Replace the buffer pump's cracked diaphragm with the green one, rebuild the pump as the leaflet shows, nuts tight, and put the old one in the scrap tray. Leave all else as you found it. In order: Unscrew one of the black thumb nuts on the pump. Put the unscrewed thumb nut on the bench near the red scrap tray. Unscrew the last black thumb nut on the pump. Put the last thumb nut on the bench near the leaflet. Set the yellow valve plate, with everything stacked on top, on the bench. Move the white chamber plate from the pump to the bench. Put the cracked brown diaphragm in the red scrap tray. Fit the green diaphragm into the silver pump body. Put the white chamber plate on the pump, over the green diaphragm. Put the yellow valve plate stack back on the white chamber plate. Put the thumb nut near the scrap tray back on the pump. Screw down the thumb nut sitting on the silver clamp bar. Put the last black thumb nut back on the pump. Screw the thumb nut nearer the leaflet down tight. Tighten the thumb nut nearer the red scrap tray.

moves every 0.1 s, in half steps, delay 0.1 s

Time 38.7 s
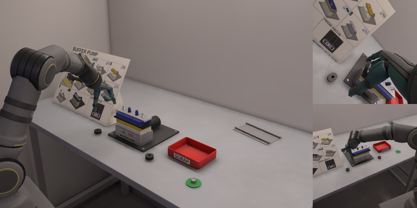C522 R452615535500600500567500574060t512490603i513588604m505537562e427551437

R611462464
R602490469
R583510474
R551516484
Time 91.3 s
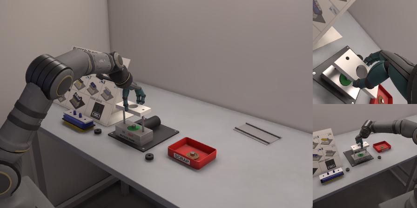C522 R478613527499600500567501574051t513508605i519571605m504572605e438555432

hold
R502500499
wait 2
R500502500t506552477
R499504498500502500500
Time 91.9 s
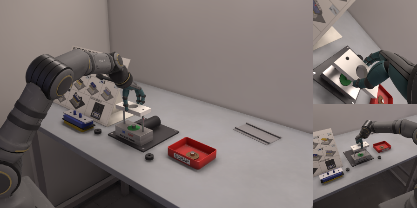C522 R478613527499600500567501574051t513508605i519571605m504572605e438555432

R499504498
R499504498
R502506499
R502506499
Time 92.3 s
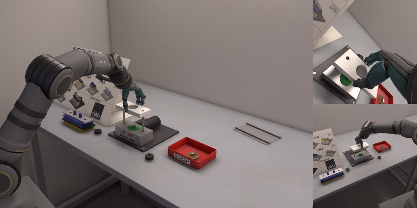C522 R478614527499600500568500574051t513508605i519571605m504572605e437555432

R502506499
hold
hold
hold
